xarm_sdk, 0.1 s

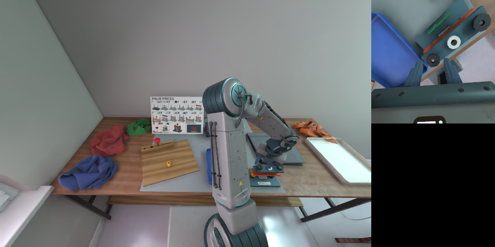R 345 -247 957, 0 0 -100, -60 -80 0, 40. Base. Head 0 42. Camera 7 150 1553, 74 0 -67, 0 -100 0
arm.set_servo_cartesian([344.9, -247.5, 957.4, -179.9, -0.1, -36.7])
arm.set_gripper_position(313)
base.move(0.0, 0.0, 0.0)
head.move(0.1, 42.0)

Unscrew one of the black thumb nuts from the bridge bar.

arm.set_servo_cartesian([345.0, -248.4, 945.3, -179.9, -0.1, -36.7])
